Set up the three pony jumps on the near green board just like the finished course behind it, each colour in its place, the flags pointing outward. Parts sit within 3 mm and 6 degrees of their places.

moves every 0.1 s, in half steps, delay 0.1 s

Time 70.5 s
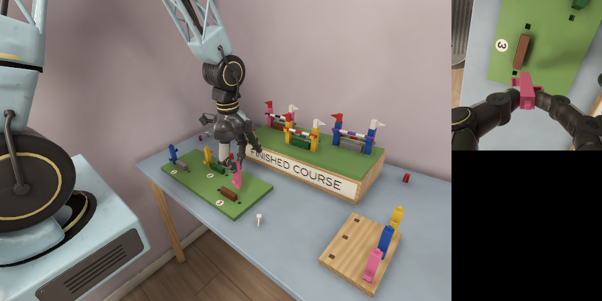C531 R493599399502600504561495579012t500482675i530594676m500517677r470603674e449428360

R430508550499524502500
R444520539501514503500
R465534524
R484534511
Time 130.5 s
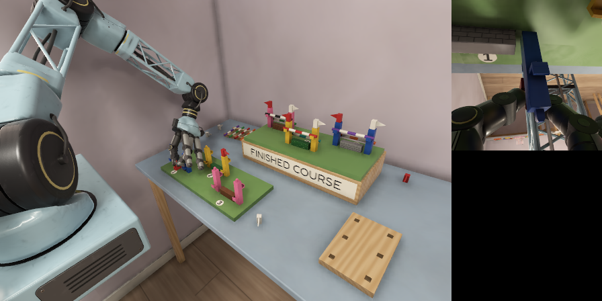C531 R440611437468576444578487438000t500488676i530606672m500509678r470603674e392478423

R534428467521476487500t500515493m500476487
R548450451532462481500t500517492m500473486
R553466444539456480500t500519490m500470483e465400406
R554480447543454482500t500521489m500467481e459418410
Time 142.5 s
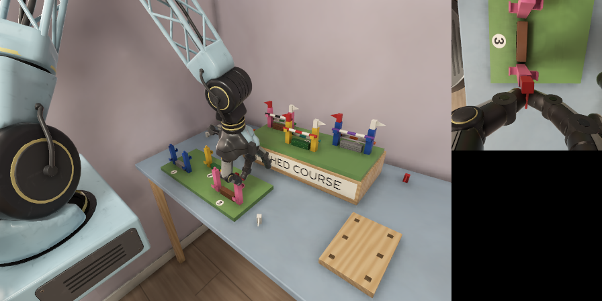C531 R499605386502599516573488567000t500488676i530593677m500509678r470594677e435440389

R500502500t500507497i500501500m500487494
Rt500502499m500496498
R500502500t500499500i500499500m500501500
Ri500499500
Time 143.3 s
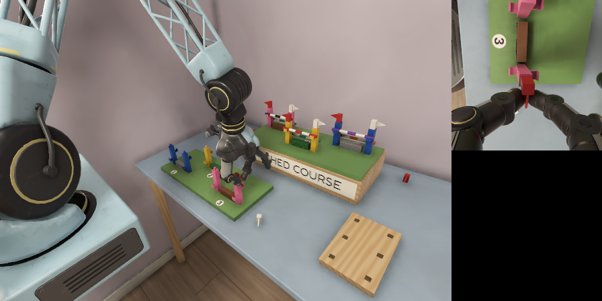C531 R499606386502599515573488567002t500486676i530593677m500511678r470594677e435440389

R500480500t500491500i500517491m500509500r500517491e482490490
R500468500t500499500i500517491m500501500r500520488e477482479
R501452498t500499500i500516490m500501500r500516490e467472466
R502446496500498500500t500497500i500515489m500503500r500514489e464470462
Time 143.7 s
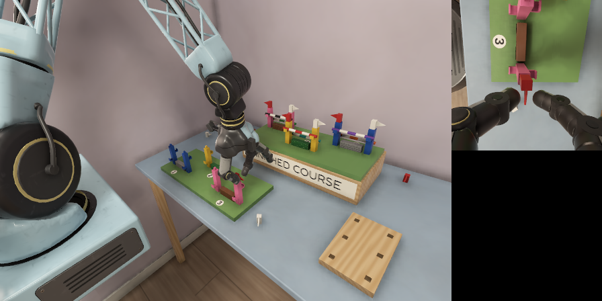C531 R499600386502599516573488567014t500480676i530609669m500517678r470611668e430437385

R507464488498486499500t500494500i500513490m500507500r500511492
R514490478496468498500t500494500r500508494
R519506476495444498500
R518508475493426495500i500502498r500501499e534502493
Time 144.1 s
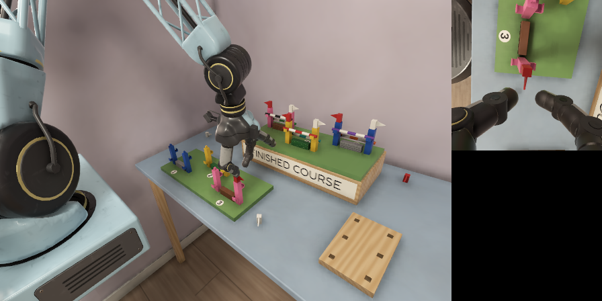C531 R501594383501599515560488579024t500476676i530624658m500523678r470624657e432434380

R517508477492418492500e530500491
R517510477493414490500e533496484
R518512475496414489500r500502498e536494477
R517512477498414490500e536494472
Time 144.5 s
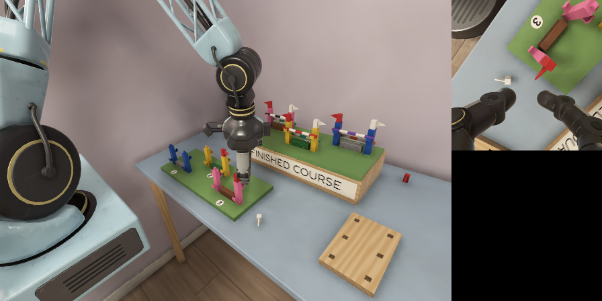C531 R505596378499600510501490600026t500474676i530625657m500523678r470623659e440433376

R515514480498418490500r500503497e538494469
R512514481500424489500e539494467
R510516482502428490500e540494467
R508518486503430493500e543498466
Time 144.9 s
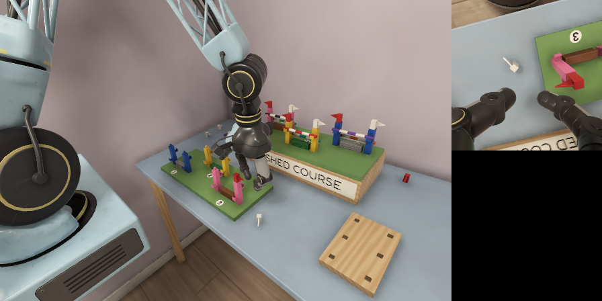C531 R508599374501600509443493582026t500474676i530625657m500524678r470622659e448432369

R507518488503438493500e540500467
R505512493504456495500
R502506496503474499500
R501506498501482498500e521498477
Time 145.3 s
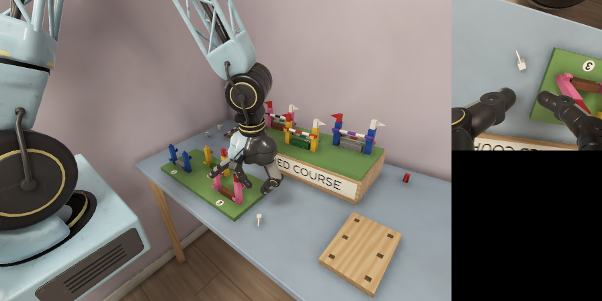C531 R509603372501599512415494553026t500474676i530625657m500524678r470622659e455432364

R501508498501484498500e528494460
R502506496503484499500e532494451
R502506496503484499500e530496452
R502506496503484499500e529498454
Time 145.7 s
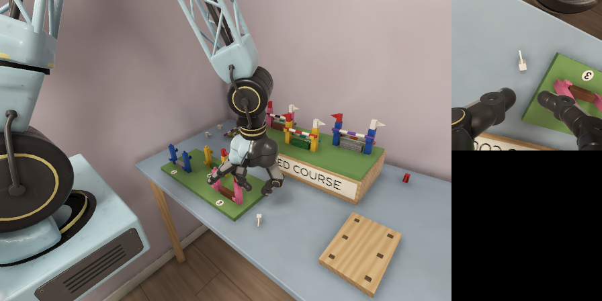C531 R509604371500599513409495542026t500474676i530625657m500524678r470622659e461431355

R502506496503484499500e528498456
R501508498501482498500e531500459
R501518498501484498500e540508463
R503530499503486499500e552516466
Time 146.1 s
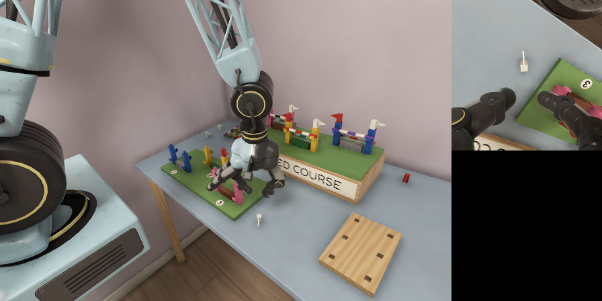C531 R510606371500599513404496529026t500474676i530625657m500524678r470622659e468431347

R503536497502488501500e556522468
R501548498502492501500e568532469
R498562499e582544473
R498556499e570540480
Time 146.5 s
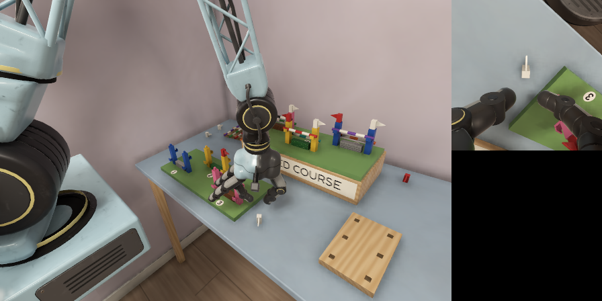C531 R510616371499599514403496522026t500474676i530625657m500524678r470622659e483439342

R500536500e545528487
R498514499e521514492
R500504500e507504494
hold
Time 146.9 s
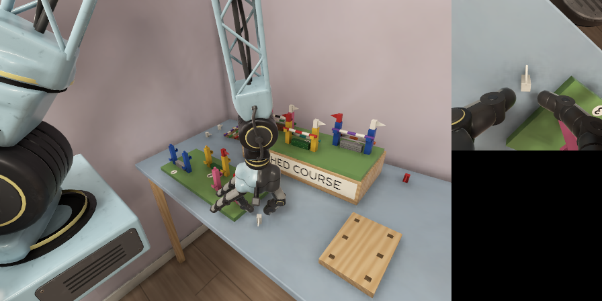C531 R510623371499599515403496522026t500474676i530625657m500524678r470622659e489442340

hold
R500512500
R499524502
R501534503500502500500
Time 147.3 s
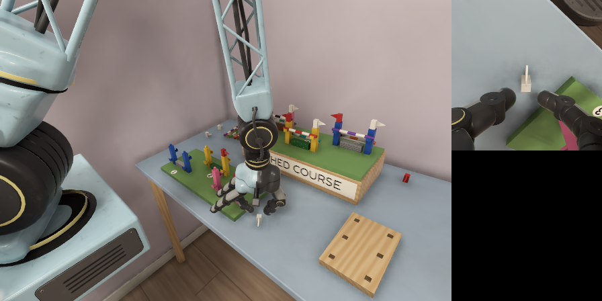C531 R510624371499599515403495522026t500474676i530625657m500524678r470622659e492444340

R502536501t500502500m500498500r500502498
R500528500t500505500m500495500
R500514500
R500504500t500505500m500495500r500503497
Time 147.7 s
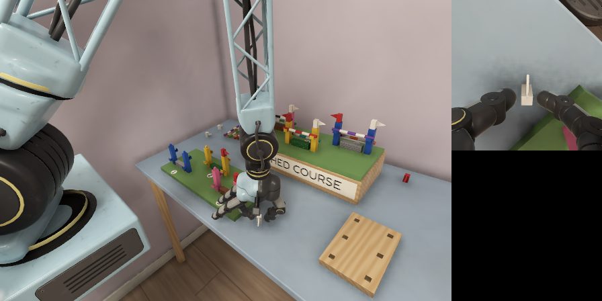C531 R510631371499599515403495523021t500477676i530625657m500521678r470621660e498449340

Rt500505500m500495500
Rt500505500m500495500
Rt500503499i500499501m500495498
Rt500509496i500494505m500486494r500501499
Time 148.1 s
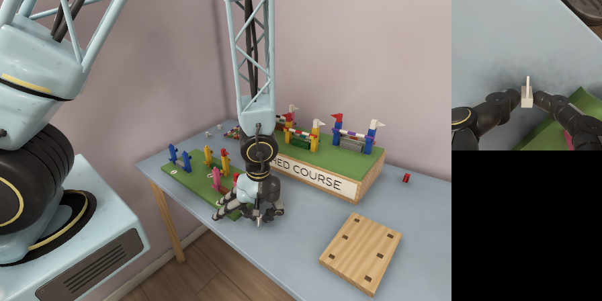C531 R510631371499599515403496523012t500481676i530625657m500516679r470621661e498450340

Rt500515493i500493506m500477489r500497502
R500498500t500515493i500493506m500477489r500493505
R500486500t500516493i500492506m500475488r500493506
R500470500t500516493i500492506m500474487r500496503
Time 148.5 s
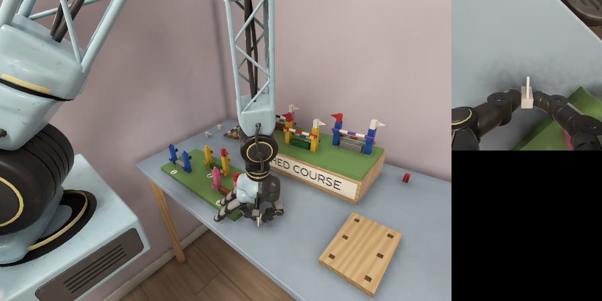C531 R510631371499599515403495523008t500483675i530618662m500515677r470612667e497449340

R498442499t500517493i500492506m500473487r500498501e446452489
R497416501i500492505r500498501e424436475
R498398499i500492505r500497502e408430462
R498394499i500492505r500495503e404432449
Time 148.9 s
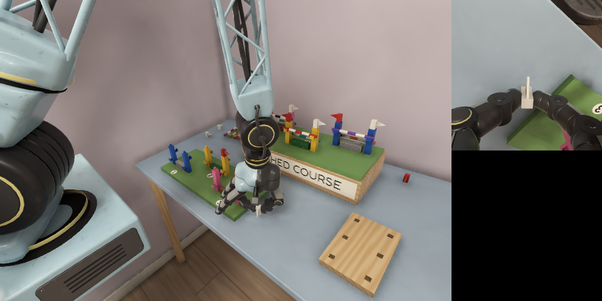C531 R510616371499599515403496523008t500483675i530608669m500514677r470609670e481436335

R488398512500506500500t500516493i500492505m500474487r500495503e401440457
R475406528499514502500e397448481
R460430546499524502500i500496502r500497501e412462501
R451460557499532502500e440478513
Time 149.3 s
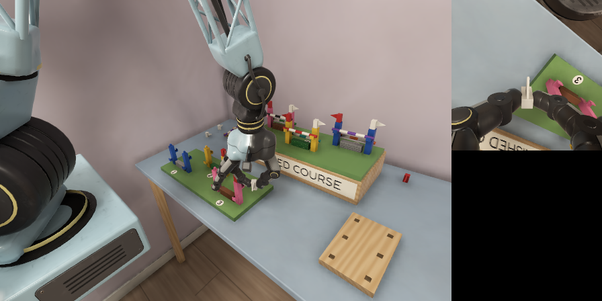C531 R506595375501599514405496530008t500483675i530600675m500514677r470604672e460425330

R448478560499536502500r500497501e458486516
R450488559502538501500i500499500r500495502e468490519
R453496552502538501500i500498501r500494503e477494523
R458500547502536501500e482498527
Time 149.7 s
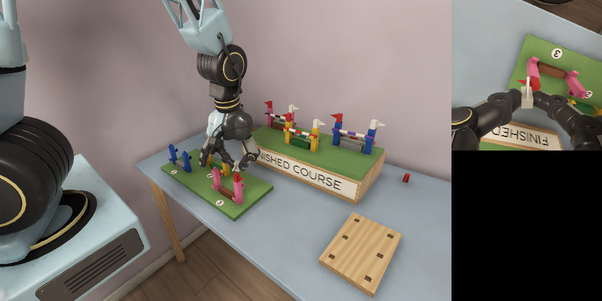C531 R495591387505599514417496555008t500483675i530598675m500514677r470599674e452423335

R458502547500536500500i500497501r500496502e484498528
R458502547500538500500e485500530
R458504547501538503500e486502533
R458506547501536503500e485504535
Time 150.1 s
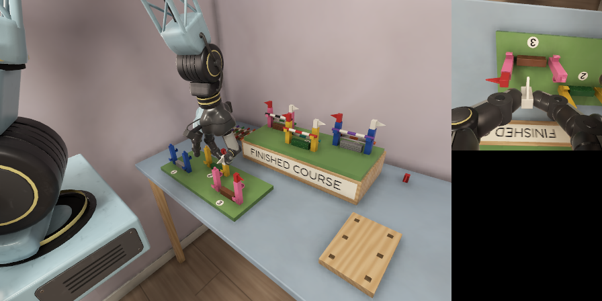C531 R486591397508599512435496576008t500483675i530595676m500514677r470595676e448423341

R458506545500536500500e487504536
R458506547500536500500e487504536
R457506549502538501500e488506538
R457506549502538501500e490508537
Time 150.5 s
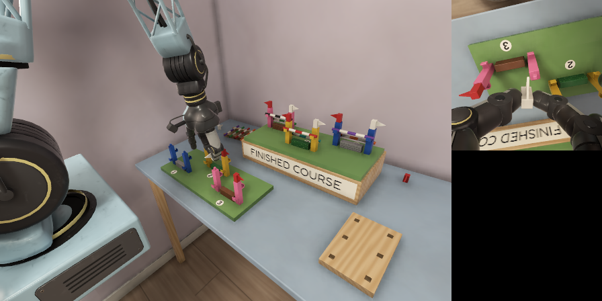C531 R477593407511599509458496591008t500483675i530595676m500514677r470595676e445424350

R457504549500538500500e493508536
R456504551500540500500e494512539
R454506554502542501500e488514543
R452506555502544501500e481514548
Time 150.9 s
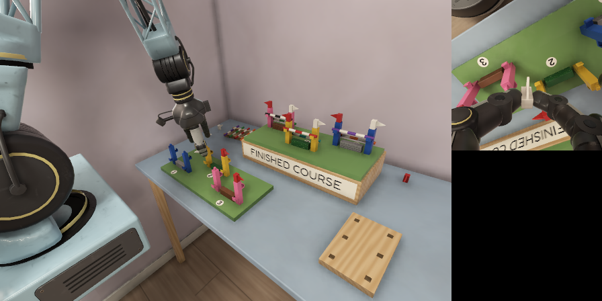C531 R468594418513599506487496599008t500483675i530595676m500514677r470595676e443426358

R450506559499546502500e475516552
R446506564499550502500e473518558
R441506570500552500500e470520559
R435508574500558500500
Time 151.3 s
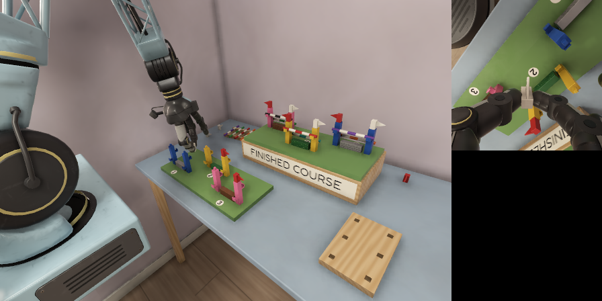C531 R456595431514599501523496597008t500483675i530595676m500514677r470595676e437430371

R427510582502564501500
R422510588502560501500
R420510587502546501500
R429510578500532500500
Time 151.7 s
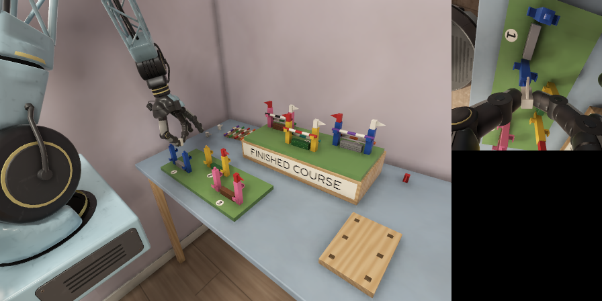C531 R440597449513599495563496578008t500483675i530595676m500514677r470595676e428436385

R444510563500518500500
R460510546502508501500
R478510525
R492510509
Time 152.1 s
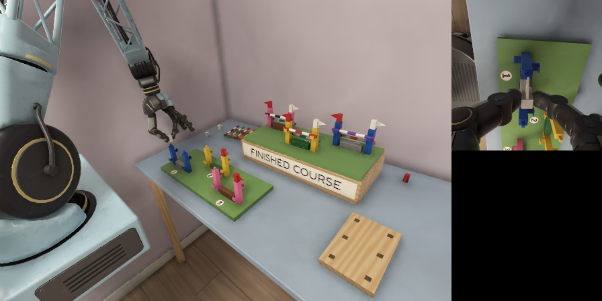C531 R429599461512599493572496569008t500483675i530595676m500514677r470595676e424442393

hold
hold
hold
R501500498501500498500
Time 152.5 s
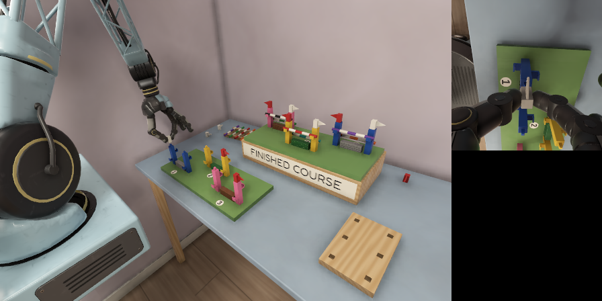C531 R428600462512599494572496569008t500483675i530595676m500514677r470595676e424442394

R502502501500502496500
R499504502498504495500
R497504501496506494500
R500506500
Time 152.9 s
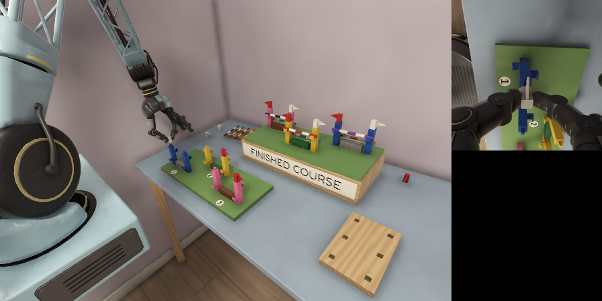C531 R428601462514599492573494568008t500483675i530595676m500514677r470595676e421443395

R500506500499502497500
R502506501
R500504500
R500504500
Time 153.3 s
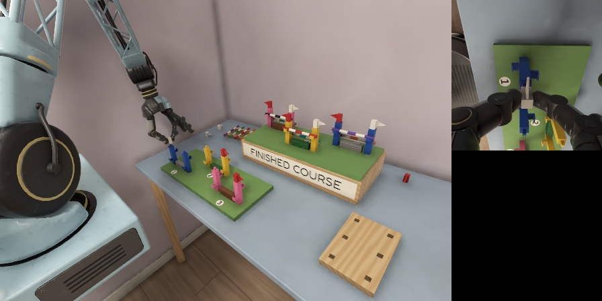C531 R429602462516598491574494566008t500483675i530595676m500514677r470595676e420444396

R501506498
R500506500
R500506500
R500506500
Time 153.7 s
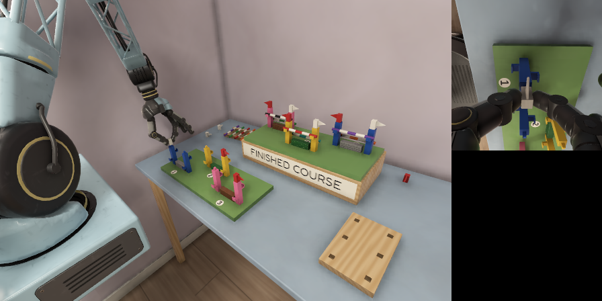C531 R429604462516598491574494566008t500483675i530595676m500514677r470595676e420444397

R501506498
R501506498
hold
hold
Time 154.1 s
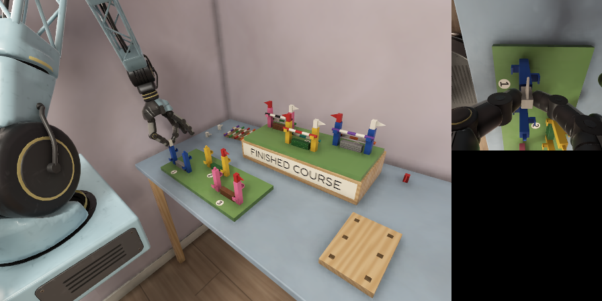C531 R429605462516598491574494567008t500483675i530595676m500514677r470595676e420445398

hold
R500500500t500510496m500484493
Rt500502499m500497499
R499502502t500499500m500501500
hold
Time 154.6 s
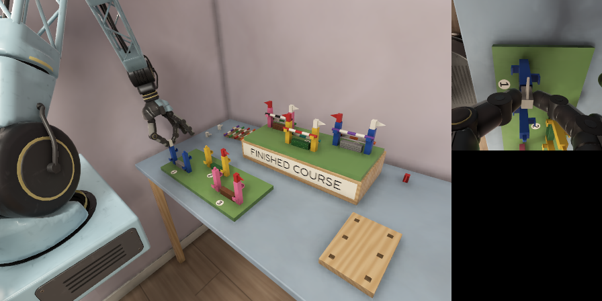C531 R429605462516598491574494567010t500483675i530595676m500516678r470595676e420445398

R500500500t500499500
Rt500499500m500500499
R501496498t500496500m500503500
R500490500t500491500i500513493m500508500r500514493
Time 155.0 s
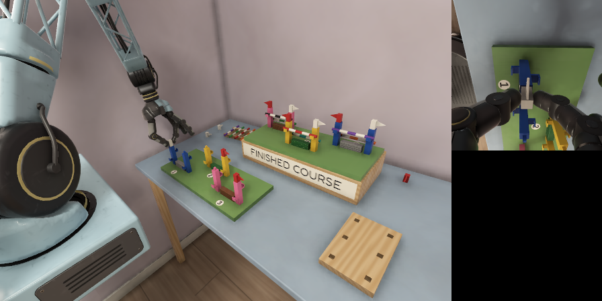C531 R429605462516598491574494567014t500481675i530595676m500517677r470595676e420445398

R500480500i500520489m500508500r500519489
R502466501t500497500i500520488m500502500r500519489
R505446504500498500500t500501501i500517488r500515489
R509434515502498501500i500512491r500513490
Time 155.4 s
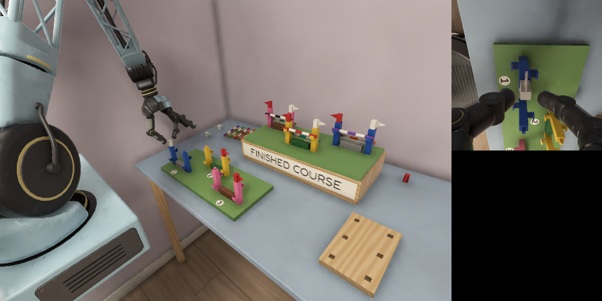C531 R429598463516598492574493567025t500475675i530615664m500523678r470615665e420441393

R521454542504496502500i500509493
R535490570505494504500r500506495
R546526594508488506500
R552544606514484508500e559554554
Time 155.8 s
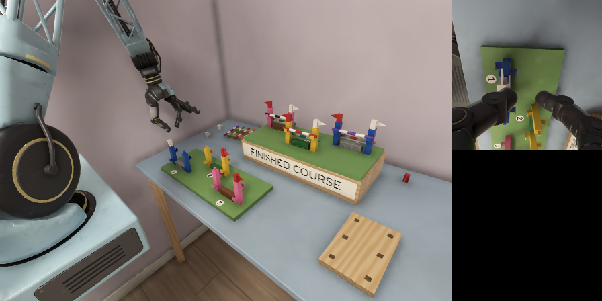C531 R435594477514599497570493571022t500476676i530625657m500521677r470624658e426444396

R556554607518482510500r500501499
R559558609519482512500
R557560610519482512500
R557558610517482512500
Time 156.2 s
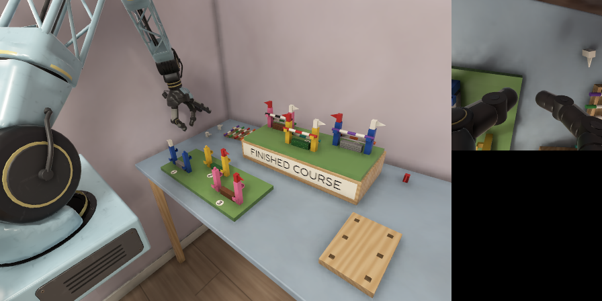C531 R447606500505599509561490579022t500476676i530625657m500521677r470624657e441459409

R556558607517482512500
R553558599515484511500
R545550583512490507500
R530542566509496504500
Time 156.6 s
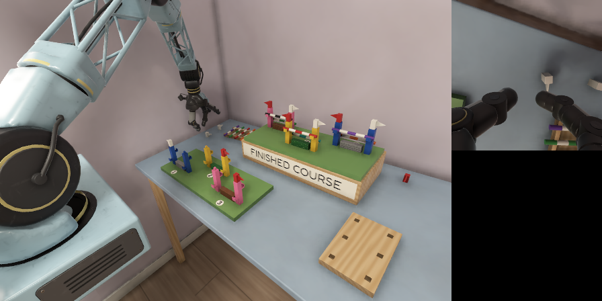C531 R458617522497599516553488584022t500476676i530624657m500521677r470625657e456479418

R515530541
R507522523
hold
R501504503502500501500
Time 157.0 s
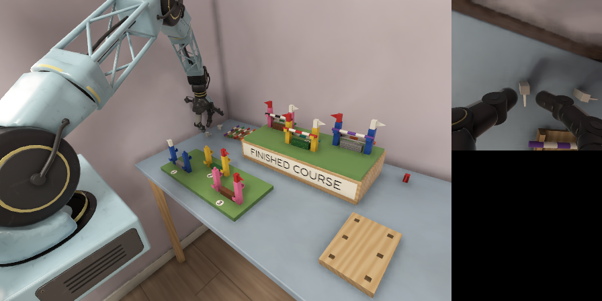C531 R460622528496598518552486584022t500476676i530624657m500521677r470625657e458486422

R500498500
hold
hold
hold
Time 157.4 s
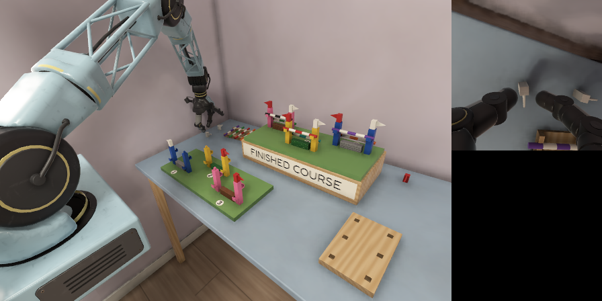C531 R460622528495598519552486584022t500476676i530624657m500521677r470625657e458486421

R502512501500494500500
R502524501500490500500
R502536501500492500500
R500538500t500502500
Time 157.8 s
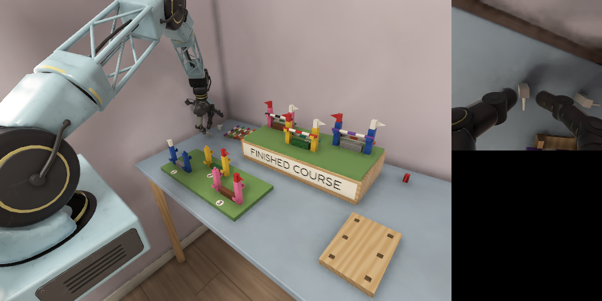C531 R460627528495598519548486587022t500476676i530624657m500521677r470625657e459489423

R498528499t500506500m500496501
R500514500
Rt500506500
R501502498t500504500m500494500
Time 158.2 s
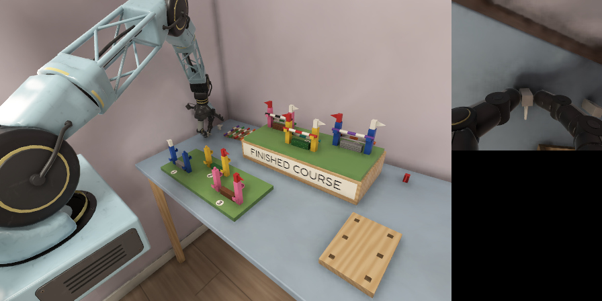C531 R460631528495598519548486587014t500481676i530624657m500518678r470625657e460492424

Rt500506498i500499501m500490497r500498502
Rt500513494i500496504m500479491r500493506
Rt500517492i500492507m500475487
Rt500513494i500491507m500480491r500492506
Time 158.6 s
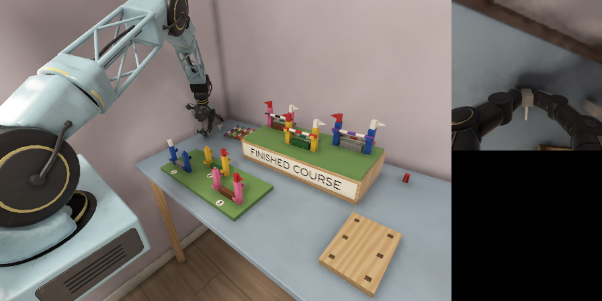C531 R460631528495598519548486587008t500484675i530621660m500515678r470620661e460492424

R500498500t500512495i500492506m500481492r500492506
R503486497i500492506r500492506
R506472492500498500500i500492505r500492505
R514450473500490500500i500492505m500482492r500492505
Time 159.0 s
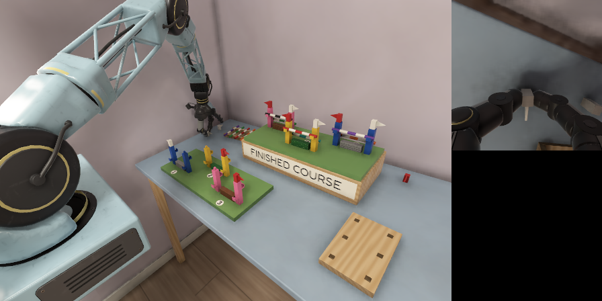C531 R461628527495598519547486587008t500484675i530611668m500515678r470611668e460490423

R521432452500478500500i500493504r500492505
R528426427499458502500t500512496i500492504r500492505e564436430
R527430407497440503500i500493504r500492505e582444418
R527446398495426502500i500493504r500493503e584458417
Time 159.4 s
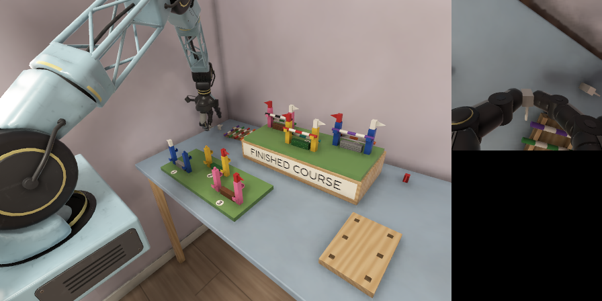C531 R466614513489598516520486597008t500484676i530602673m500515678r470601673e471476409

R520458395495416502500i500494503m500483493
R516468393495412502500
R515474391495414502500t500510496i500498501m500484494r500497501
R513478390496414500500i500498501m500485494
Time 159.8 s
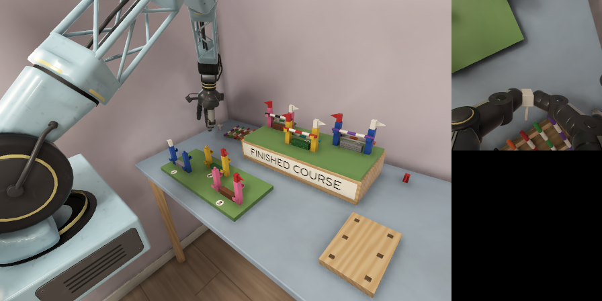C531 R469606490483598505459488590008t500484676i530596676m500516678r470596675e486470393

R511480389494414499500t500509496m500486494
R511480389494414499500t500508497i500499500m500487495
R511478389495412498500i500499500e532480437
R511478389495412498500
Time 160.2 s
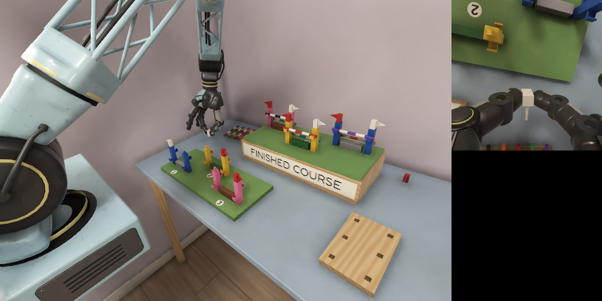C531 R472601466486599493412491547009t500484676i530595676m500516678r470595676e494465378

R511480389496414498500
R513482390497414497500
R512482387497414497500
R510480387497414497500
